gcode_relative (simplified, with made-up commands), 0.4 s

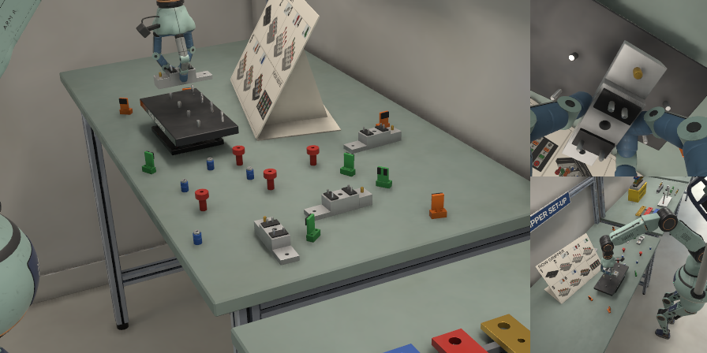R 471 343 143, 0 -5 -100, 0 100 -5, 22, tips 0 -32 146, 6 11 141, -5 11 141. Base. Camera 21 -1386 724, 31 85 -43, 93 -37 -6

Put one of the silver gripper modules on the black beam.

G91 G1 X-6.3 Y65.3 Z-12.1 A-0.3 B0.1 C0.5 S7.2
